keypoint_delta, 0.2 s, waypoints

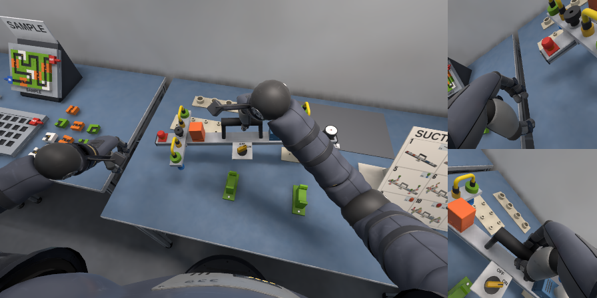R 56 475 391, 0 100 0, -14 0 99, 0, tips 15 39 123, 16 58 125, 4 51 124, -13 52 120, -29 58 109. L -307 553 314, 1 100 2, 1 2 -100, 38, tips 15 -20 124, 24 -74 126, 6 -73 125, -10 -40 66, -21 -39 59. Base. Head 6 57. Camera 691, 0 84 55, 100 0 0

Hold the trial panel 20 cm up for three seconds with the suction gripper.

R499495500500501506501500497t503530484i504478490m500493496r501495499l504496499 L499501500t500500500m500501500r500500500l500500500 B500500500 E500500
